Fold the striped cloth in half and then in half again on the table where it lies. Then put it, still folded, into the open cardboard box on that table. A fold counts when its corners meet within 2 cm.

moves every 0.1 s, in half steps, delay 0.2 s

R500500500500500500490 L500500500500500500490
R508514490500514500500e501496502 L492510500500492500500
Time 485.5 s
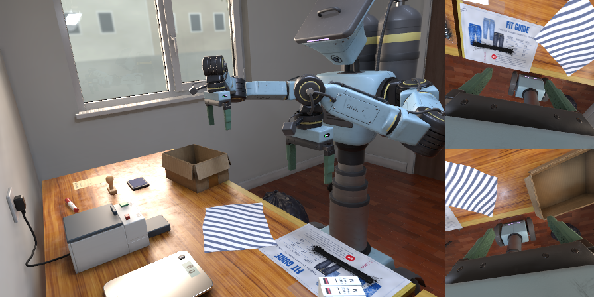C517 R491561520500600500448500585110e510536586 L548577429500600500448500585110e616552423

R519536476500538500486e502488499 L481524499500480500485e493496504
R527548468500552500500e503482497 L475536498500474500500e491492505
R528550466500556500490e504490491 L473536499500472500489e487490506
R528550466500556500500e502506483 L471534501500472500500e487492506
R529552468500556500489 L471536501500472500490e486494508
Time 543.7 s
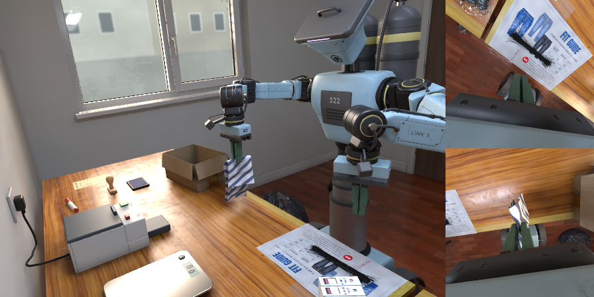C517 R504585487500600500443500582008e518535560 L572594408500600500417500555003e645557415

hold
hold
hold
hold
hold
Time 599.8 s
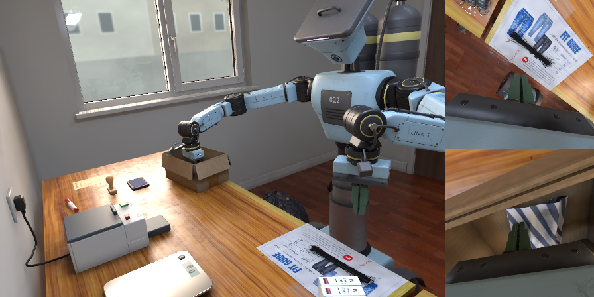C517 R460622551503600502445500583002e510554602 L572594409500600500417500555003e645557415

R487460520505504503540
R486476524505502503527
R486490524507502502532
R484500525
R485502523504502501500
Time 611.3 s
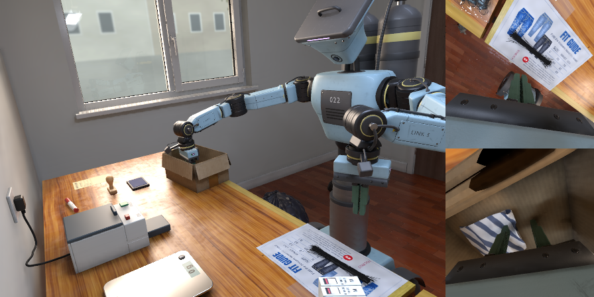C517 R455624560506600501453502588044e510556604 L572594409500600500417500555003e645557415

R502506499500500500503
R501504502502500501503
R499504504506500500492
R496504507509500502500
R492502515510500506493
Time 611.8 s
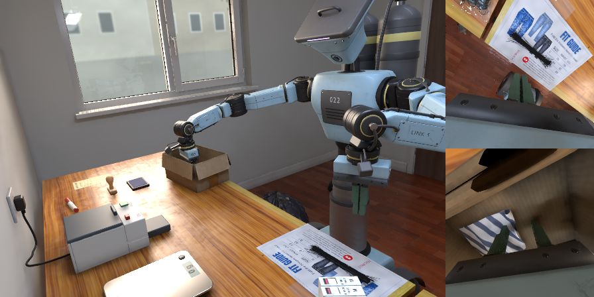C517 R455624560505600501453502588047e510556604 L572594409500600500417500555003e645557415

R489502520510500508500
R489504520512500507495
R489504520514500507500
R487504520515500508495
R487504522513500509500
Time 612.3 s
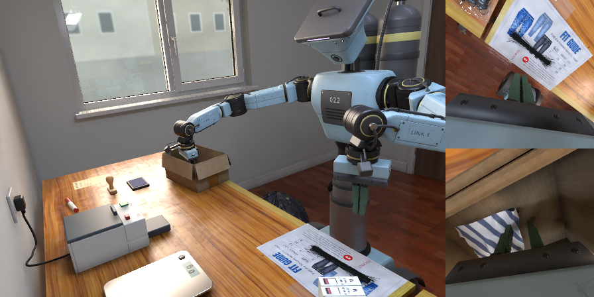C517 R453623562501600509453493588030e510555603 L572594409500600500417500555003e645557415

R487504522513500509496
R487506522512502507500
R489504520512502505500
R490506517509500504500
R492506515
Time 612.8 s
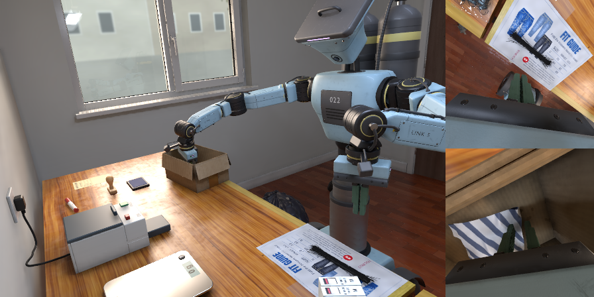C517 R450623567494598519454480586022e510554603 L572594408500600500417500555003e645557415

hold
R498508507502500501503
hold
R501508504502500499495
hold
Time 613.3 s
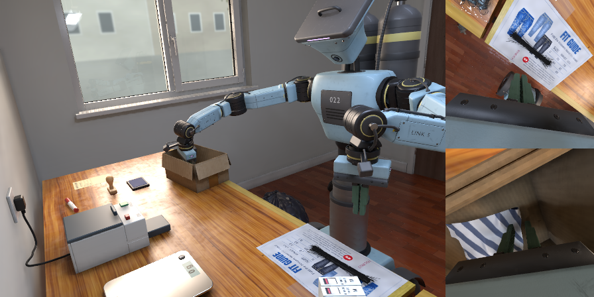C517 R448622569492597523454476586024e510554603 L572594408500600500417500555003e645557415

hold
R500476500
R503450497499500498507
R507428488493502498500
R513418480488504495510
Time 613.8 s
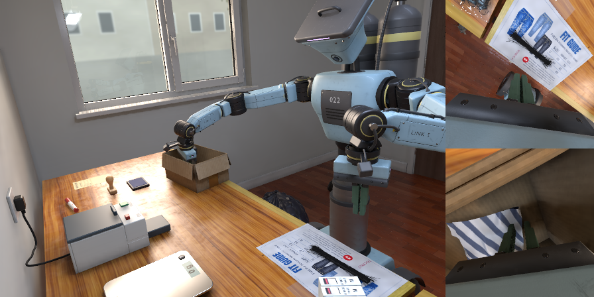C517 R448621569492597523454476585019e510553603 L572594409500600500417500555003e645557415

R515414469482512496500
R515418465479522499514
R514428461478536504500
R513442457480550510504
R510464460487558512500
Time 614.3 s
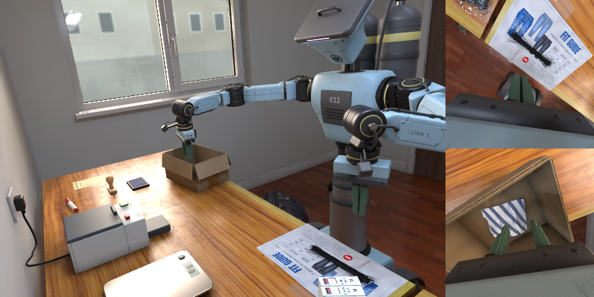C517 R452599563495599511462488592050e510544607 L572594408500600500417500555003e645557415

R507480465495560514504
R506494467502560514500
R504500470506562513504
R503502472506562513500
R503502472506562515504
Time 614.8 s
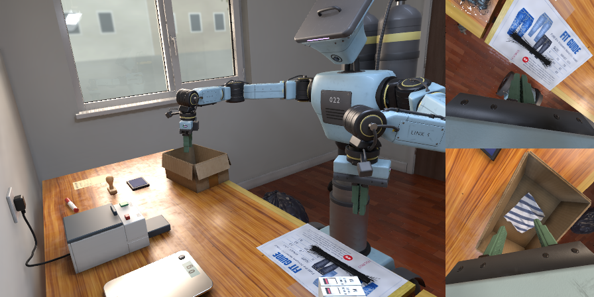C517 R454590553487599506515496599058e510541606 L572594409500600500417500555003e645557415

R503500472506562515500
R504500470506562515504
R504500470506562513500
R503500474506558513500
R502502483505536509500
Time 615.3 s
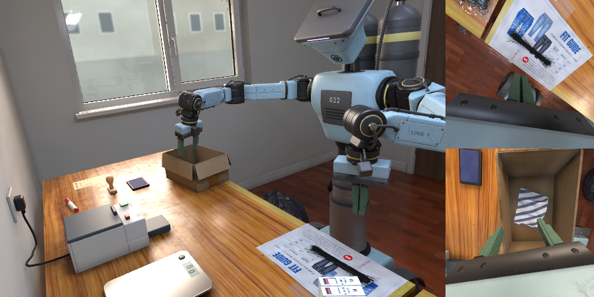C517 R455590545482596522568496573070e509540593 L572594409500600500417500555003e645557415

hold
R500500500500502500500
hold
hold
R500500515496472493494
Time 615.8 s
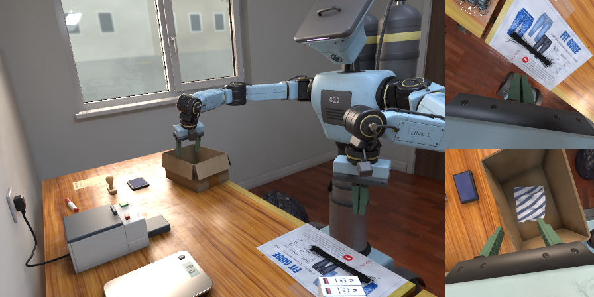C517 R455590541483594529586499551070e510540584 L572594409500600500417500555003e645557415

R498500530492444486489
R495500536491436484500
R498500532491436484495 L500500500
R500500529491436484500
R499500533491436484494
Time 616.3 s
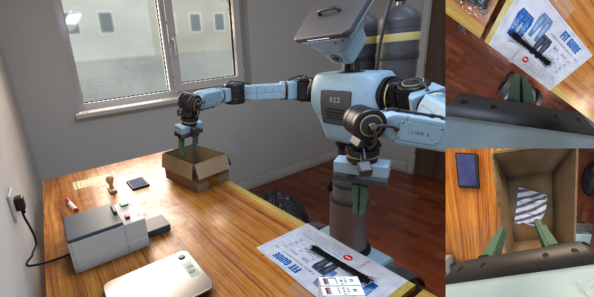C517 R455590546483597520564496576059e509540595 L572594409500600500417500555003e645557415

R497500536491436484500
R497502534493436481493
R494514539499440482500
R492530546508444483489
R488554555519450485500
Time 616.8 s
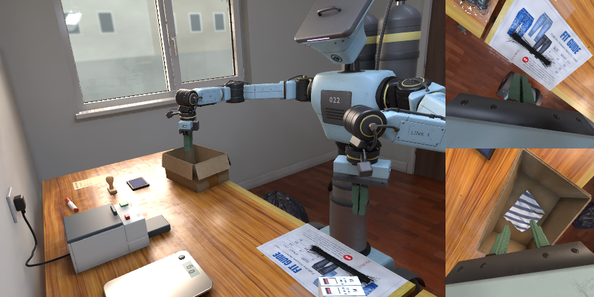C517 R455590555492600504508497600041e510541608 L572594409500600500417500555003e645557415

R486572556525458487500
R488582547525472493500
R492582531519486501500
R494572518513496503500
R498556507509500502503
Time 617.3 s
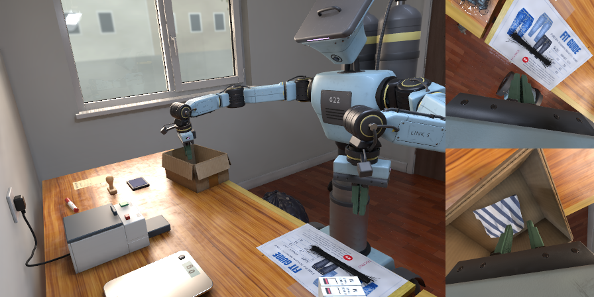C517 R452606568502598518465483592030e509547605 L572594408500600500417500555003e645557415

R500544500
R499532498499500502495
R499516498
R499504498500500500500
hold
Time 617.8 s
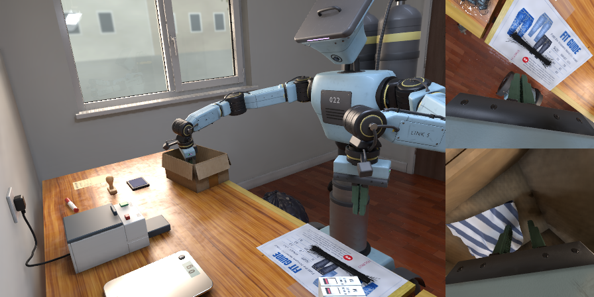C517 R451621571500597525464477590029e510554602 L572594408500600500417500555003e645557415

hold
hold
hold
R500502500
R500508500
R502512499
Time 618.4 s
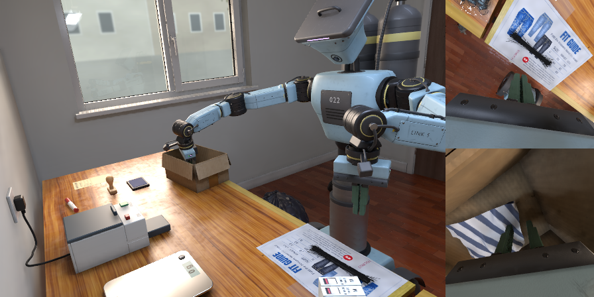C517 R451621570500597525464477590028e510554601 L572594408500600500417500555003e645557415

R502512499
R501512502498500501500
R501510502
R502508499498500499500
R505508497495500495500
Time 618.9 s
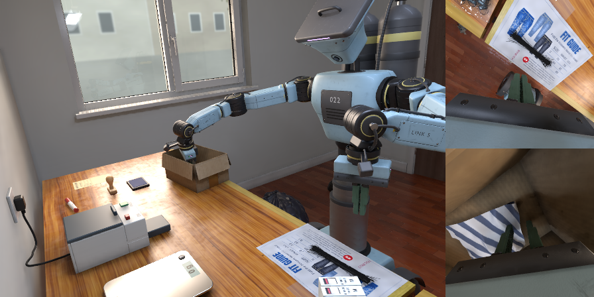C517 R451622570499597523464478591028e510554602 L573594408500600500417500555003e645557415

R508510492490500494500
R513510486483500492500
R514510484481500491500
R516510483478500489500
R516508483480500489500
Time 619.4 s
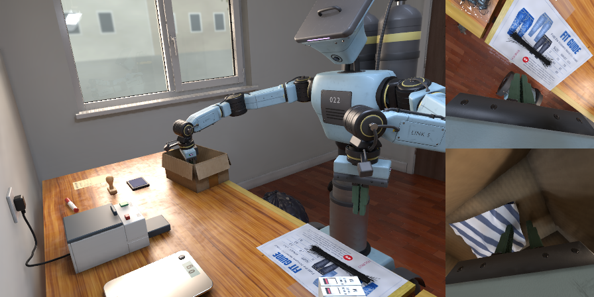C517 R453623568503599513464489593028e510555604 L572594409500600500417500555003e645557415

R513508486483500490500
R509506487488500495494
R506504492493500498500
R506504492497498497490
R504504493498498499500
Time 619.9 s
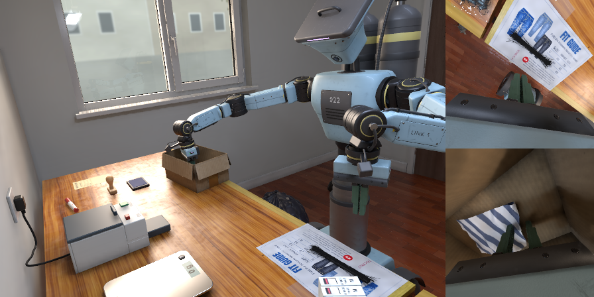C517 R456624564510600498464505593022e511557607 L572594409500600500417500555003e645557415

R504504493498500499496
R505506495
R503506495499500498496
R502506493
R503508495499500498497
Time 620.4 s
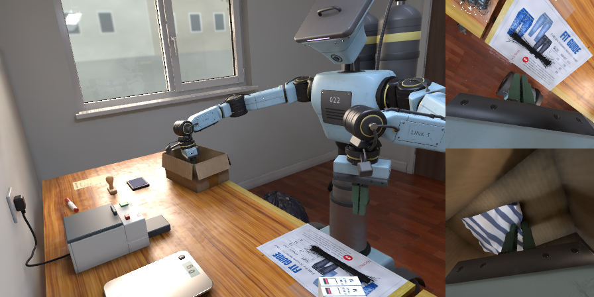C517 R456624563511599496464508593006e511557607 L572594409500600500417500555003e645557415

R503508497
R503506497500500500504
hold
R504508499499498498495
R503508497
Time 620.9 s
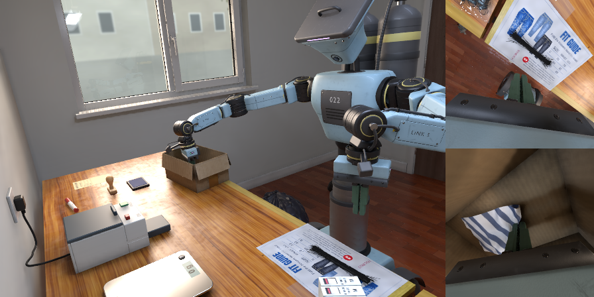C517 R456624562511599496464508593003e511557607 L572594409500600500417500555003e645557415

hold
hold
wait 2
R503486497
R507472494
R508458490502498501500
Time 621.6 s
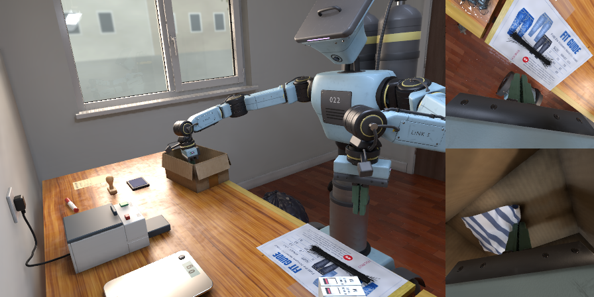C517 R457624562511599495464509593002e511557607 L572594409500600500417500555003e645557415

R509448487503496503500
R510438485503494503500
R512434482503492503500
R512432482505492505500
R513428486505494505500
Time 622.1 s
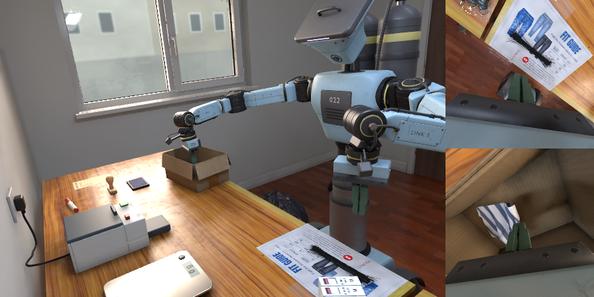C517 R459612559510599497461506592002e510552609 L572594408500600500417500555003e645557415

R511426489503494503500
R506426492502494501500
R504424493504494501500
R505428495503494503500
R503456497
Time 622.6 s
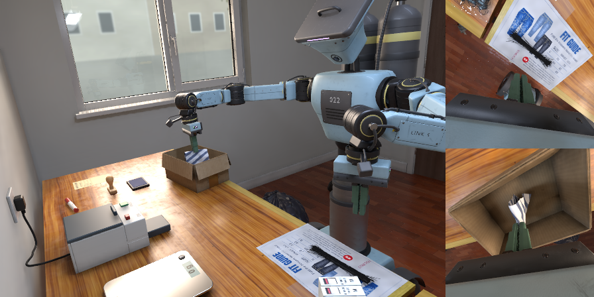C517 R462592555506600501455502589002e510543609 L572594409500600500417500555003e645557415

R500486500
hold
R500502500502500499500
hold
R500500500
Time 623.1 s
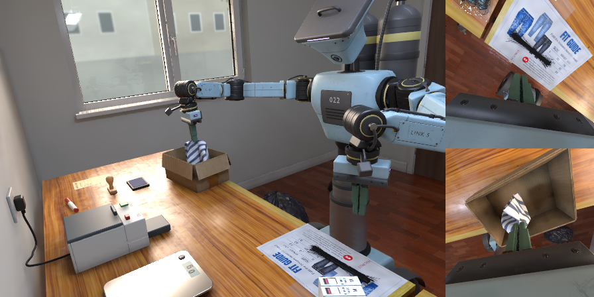C517 R462582555504600503453500588002e510539607 L572594408500600500417500555003e645557415

hold
hold
hold
hold
hold
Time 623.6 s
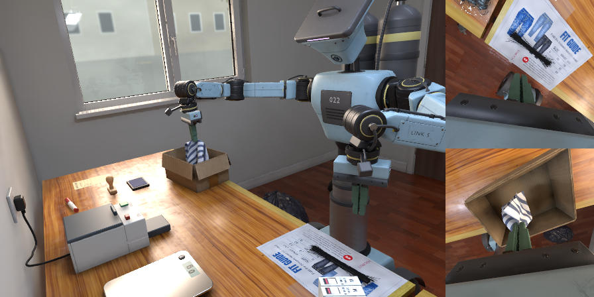C517 R462582555505600503453499588002e510539607 L572594408500600500417500555003e645557415

hold
hold
hold
hold
hold
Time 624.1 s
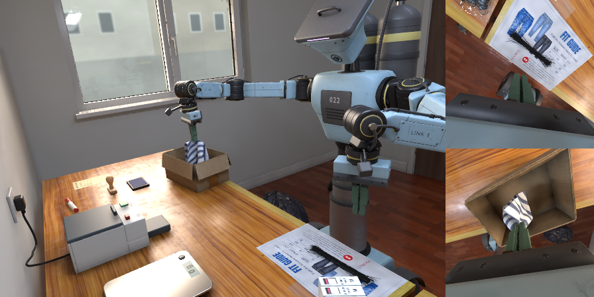C517 R462582555505600503453499588002e510539607 L572594409500600500417500555003e645557415

hold
hold
hold
hold
hold
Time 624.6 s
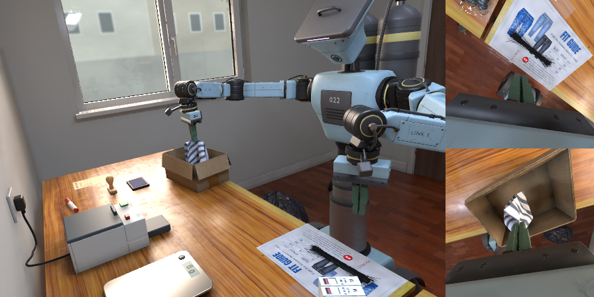C517 R462582555505600503453499588002e510539607 L572594409500600500417500555003e645557415

hold
hold
hold
hold
hold
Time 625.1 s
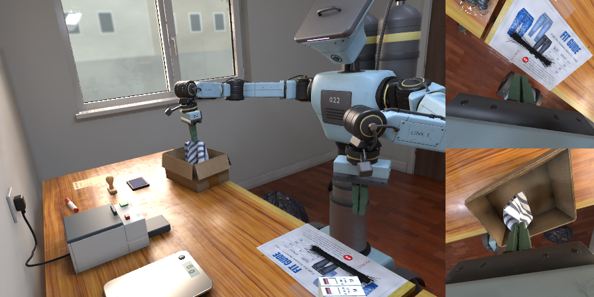C517 R462582555505600503453499588002e510539607 L572594409500600500417500555003e645557415

hold
hold
hold
hold
hold
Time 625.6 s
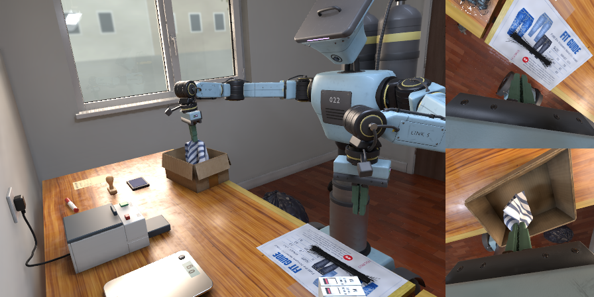C517 R462582555505600503453499588002e510539607 L572594409500600500417500555003e645557415

hold
R502494499
R505466497497500505500
R508434492494500510500
R512420491494500510500
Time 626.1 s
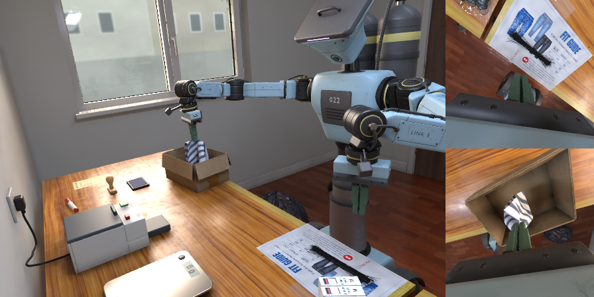C517 R463581554504600503453499588002e510538607 L572594409500600500417500555003e645557415

R512422491494500510500
R510424491494500510500
R506426492494498510500
R506424492494498510500e508454500
R506426492494500510500e511450501
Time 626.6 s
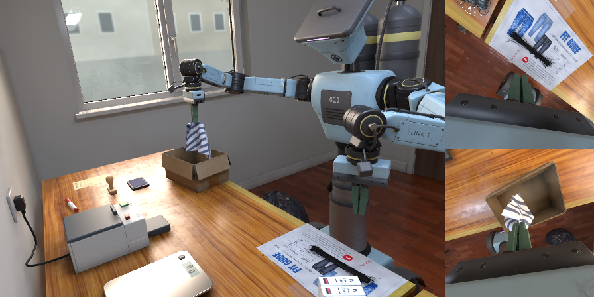C517 R465560552494600497453500588002e511531610 L572594409500600500417500555003e645557415

R505426495495502512500e511458501
R503434495494500510500
R501460498
R500486500499500502500
hold
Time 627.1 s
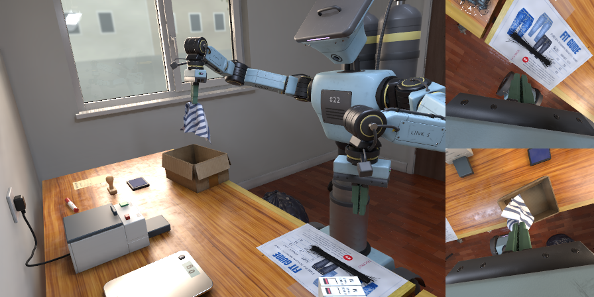C517 R467540550485599492452500588002e513520610 L572594409500600500417500555003e645557415

hold
hold
hold
hold
hold
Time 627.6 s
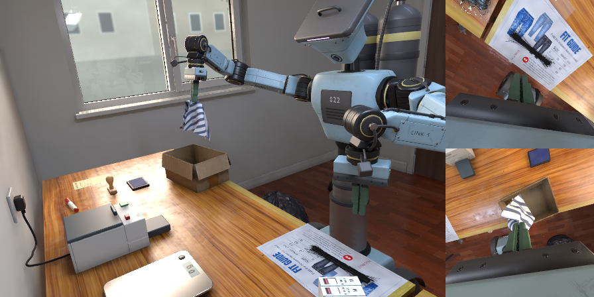C517 R467540550484598492453500588002e514519610 L572594409500600500417500555003e645557415

hold
hold
hold
hold
hold
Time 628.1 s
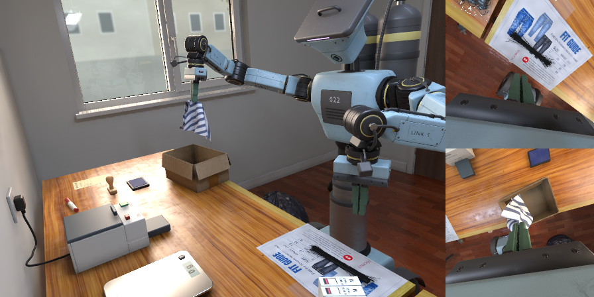C517 R467540550484598492453500588002e514519610 L572594408500600500417500555003e645557415

hold
hold
hold
hold
hold
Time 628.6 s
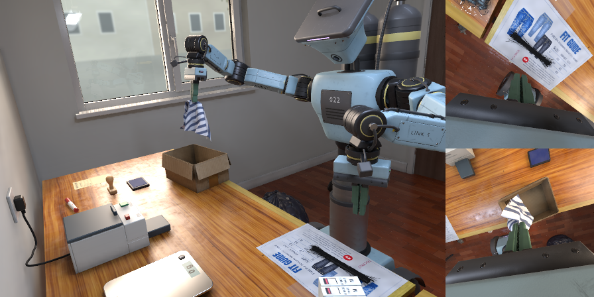C517 R467540550484598492453500588002e514519610 L572594408500600500417500555003e645557415

hold
hold
hold
hold
hold
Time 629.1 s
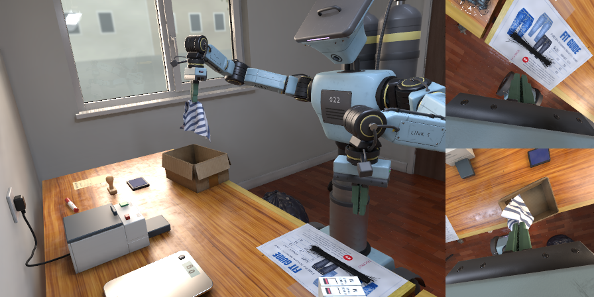C517 R467540550484598492453500588002e514519610 L572594409500600500417500555003e645557415

hold
hold
hold
R516498481500492500500e503490497 L479484520518492497506
R534496464500484500500e504482493 L458468538536484495508e445482502
R539496459500480500500e503486489 L449462543542480493500e438468506
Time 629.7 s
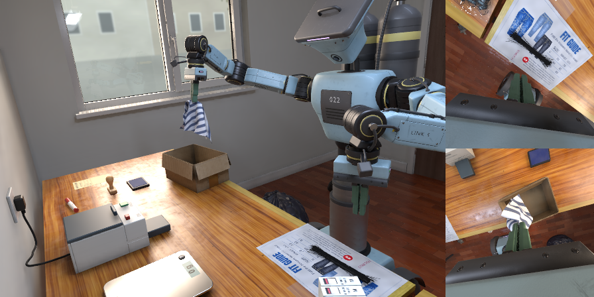C517 R467540550484598492453500588002e514519610 L572594409500600500417500555003e645557415

R539494461500480500500 L451462542539478492504e444466509
R537494461500482500500 L451464542539480492500e447468512
R537496461500482500500 L453464540540480494504e448478514
R539496459500482500500 L451464542540480494500
R541496458500480500500 L450464546540480494500
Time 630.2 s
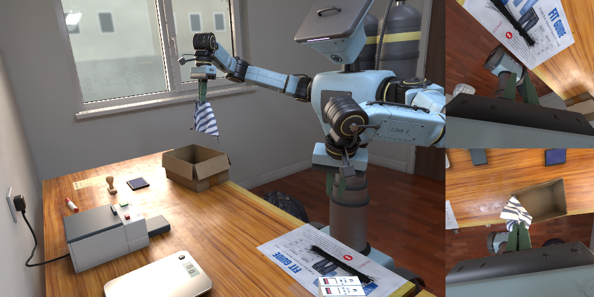C517 R476539540486598490439499579002e514516606 L560585420503593536408489537015e629549418

R544498455500478500500 L451466550538480494500
R546500455500478500500 L452468552536482495504
R548500454499478498500 L455470556536482495500
R550500454499478498500 L456472559534482495500
R551500451500476500500 L457472563532484496500
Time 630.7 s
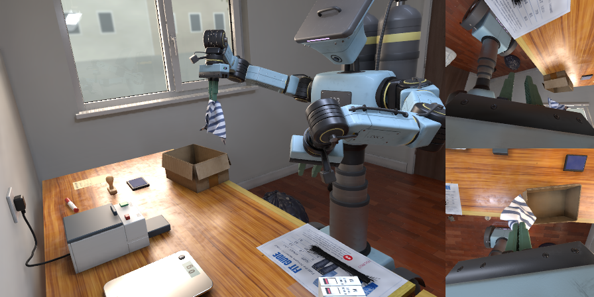C517 R488538528487598487425499566002e514515600 L546575433499574567402486515023e615549423

R551500451498474501500 L457472565532484496504
R551502451498474501500 L455470566534484495500e487518512
R551502451500476500500 L455470564534484495500e489518511
R553500451500476500500 L455470564532482496500
R551500451500476500500 L456472561531482494503
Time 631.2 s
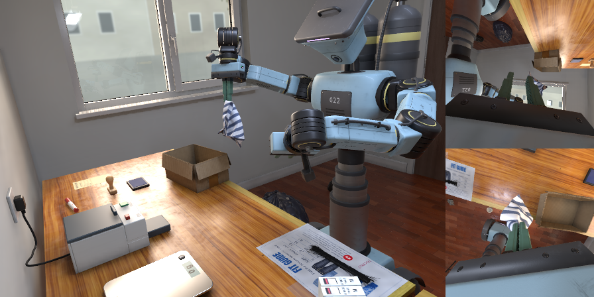C517 R502538515491598484412499547002e515514591 L534567450490550586401489495027e609554427

R553502451499474498500e511490458 L455470564534484495500
R548502454499476498500 L456472561530486496500
R528500474500486500500 L474482536518490497500
R510500491
L500500500
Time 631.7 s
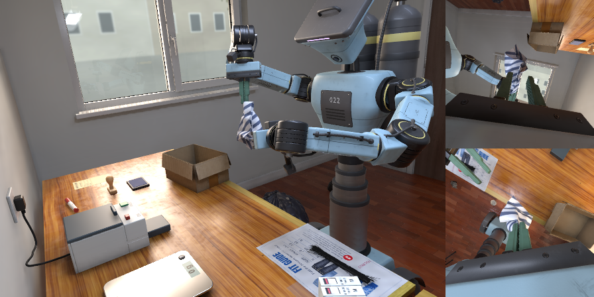C517 R516538501495598483403500525002e517512580 L522559467478523595402499478030e606561431

hold
hold
hold
hold
hold
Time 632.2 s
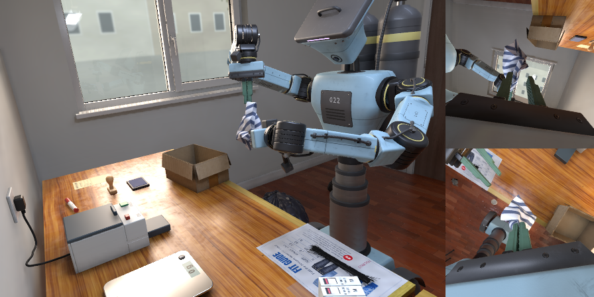C517 R517539500495598483403500524002e517512579 L521558469477521595403500476030e606562431

hold
hold
hold
hold
hold
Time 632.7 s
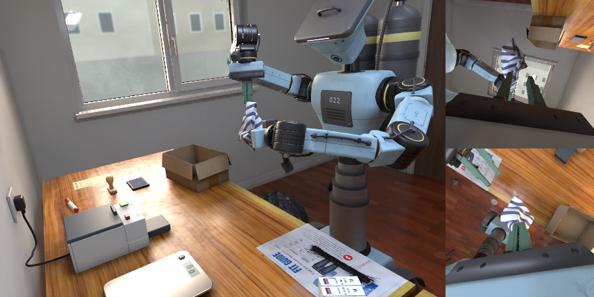C517 R517539500495598483403500524002e517512579 L521558469477521595403500476030e606562431

hold
hold
hold
hold
hold
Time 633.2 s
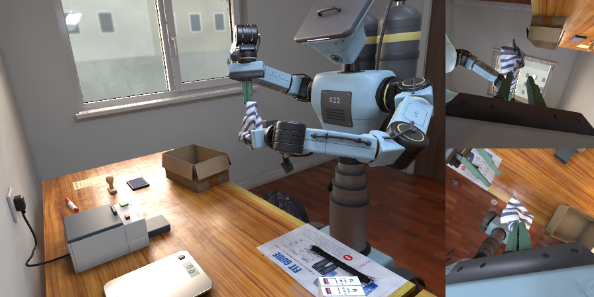C517 R517539500495598483403500524002e517512579 L521558469477521595403500476030e606562431

hold
hold
hold
hold
hold
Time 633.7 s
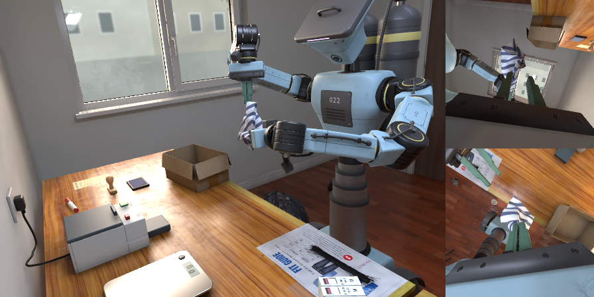C517 R517539500495598483403500524002e517512579 L521558469477521595403500476030e606562431

hold
hold
hold
hold
hold
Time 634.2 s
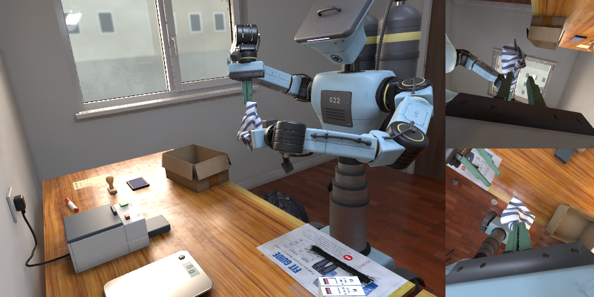C517 R517539500495598483403500524002e517512579 L521558469477521595403500476030e606562431

hold
hold
hold
hold
hold
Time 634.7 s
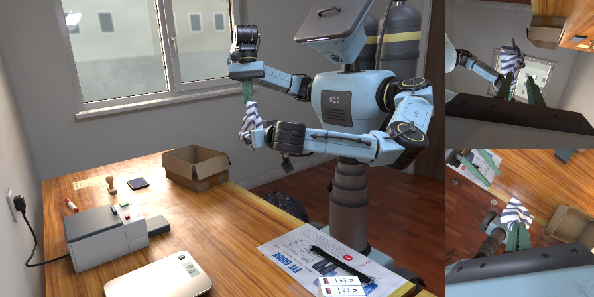C517 R517539500495598483403500524002e517512579 L521558469477521595403500476030e606562431

hold
hold
hold
hold
hold
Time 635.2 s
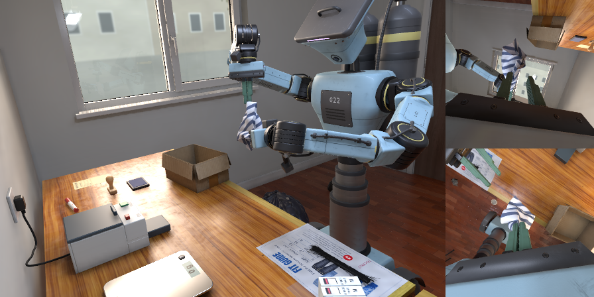C517 R517539500495598483403500524002e517512579 L521558469477521595403500476030e606562431

hold
hold
hold
hold
hold
